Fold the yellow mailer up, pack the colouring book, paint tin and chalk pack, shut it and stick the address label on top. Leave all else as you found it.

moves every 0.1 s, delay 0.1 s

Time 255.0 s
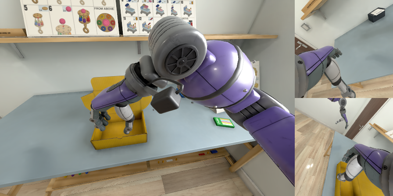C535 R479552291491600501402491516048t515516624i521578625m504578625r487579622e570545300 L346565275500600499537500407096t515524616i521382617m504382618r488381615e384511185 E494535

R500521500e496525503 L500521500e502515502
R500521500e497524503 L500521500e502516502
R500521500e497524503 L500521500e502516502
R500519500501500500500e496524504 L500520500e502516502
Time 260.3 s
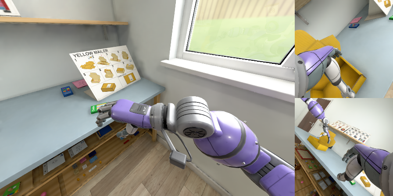C535 R474559296438577516425436519048t515516624i521578625m504578625r487579622e583579277 L347564271500600500537500407096t515524616i521382617m504382618r488381615e387506182 E494535

B496474471
B496475472
B497478475
B497481479
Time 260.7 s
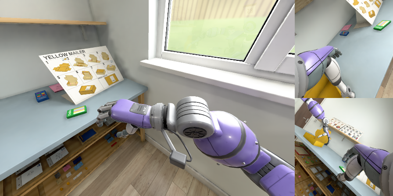C535 R474559296438577516425436519048t515516624i521578625m504578625r487579622e583579277 L347564271500600500537500407096t515524616i521382617m504382618r488381615e387506182 E494535

B497484483
B498487485
B499490489
B499493492
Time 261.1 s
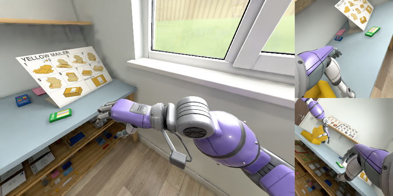C535 R474559296438577516426436519048t515516624i521578625m504578625r487579622e583579277 L347564271500600500537500407096t515524616i521382617m504382618r488381615e387506182 E494535

hold
B501500498
B505503498
B510508497
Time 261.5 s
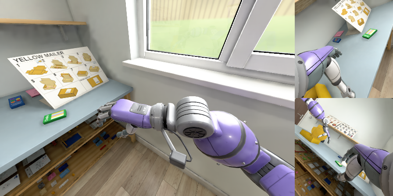C535 R474559296438577516425436519048t515516624i521578625m504578625r487579622e583579277 L347564271500600500537500407096t515524616i521382617m504382618r488381615e387506182 E494535

B516514495
B521518493
B526522491
L500500501 B530526490
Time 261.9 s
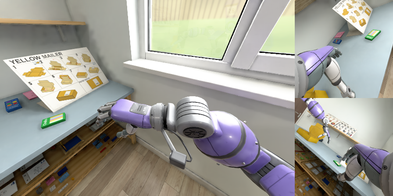C535 R474559296438577516425436519048t515516624i521578625m504578625r487579622e583580277 L347564271500600500537500407096t515524616i521382617m504382618r488381615e387506182 E494535

B534529488
B537531487
B540534486
B541535486
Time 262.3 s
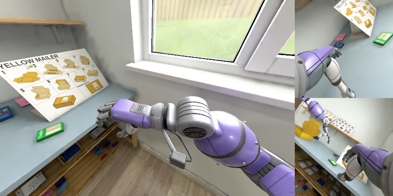C535 R474559296438577516425436519048t515516624i521578625m504578625r487579622e583580277 L347563271500600500537500407096t515524616i521382617m504382618r488381615e387506182 E494535

B542536486
B542536486
B543536486
B540534487
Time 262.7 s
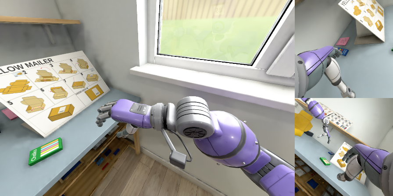C535 R474559296438577516425436519048t515516624i521578625m504578625r487579622e583579277 L347563271500600500537500407096t515524616i521382617m504382618r488381615e387506182 E494535

B538533487
B535530488
B532527489
B528524490
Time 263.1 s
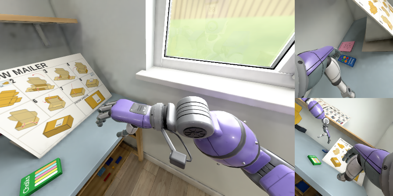C535 R474559296438577516425436519048t515516624i521578625m504578625r487579621e583579277 L347564271500600500537500407096t515524616i521382617m504382618r488381615e387506182 E494535

B524521492
B519516494
B513511496
B507506497
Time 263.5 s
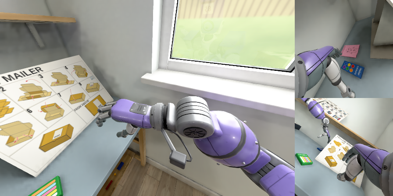C535 R474559296438577516425436519048t515516624i521578625m504578625r487579622e583579277 L347564271500600500537500407096t515524616i521382617m504382618r488381615e387506182 E494535

hold
hold
hold
hold
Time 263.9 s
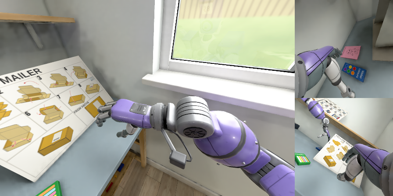C535 R474559296438577516425436519048t515516624i521578625m504578625r487579622e583579277 L347564271500600500537500407096t515524616i521382617m504382618r488381615e387506182 E494535

hold
E504500
E522498
E552496
